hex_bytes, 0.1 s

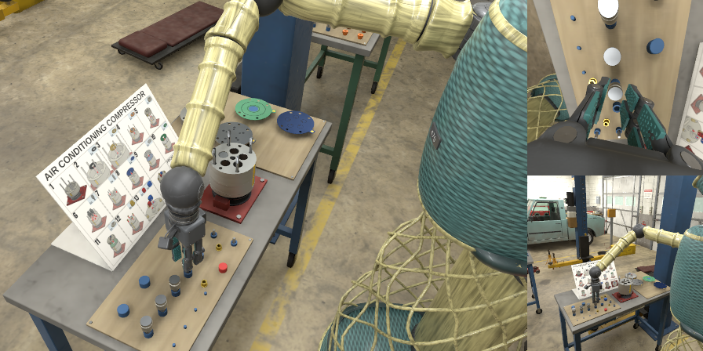R -120 914 663, 0 100 -1, -71 0 70, 29. Camera 991, 5 69 72, 100 -7 0

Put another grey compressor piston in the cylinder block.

80480081E8008007FFBD7
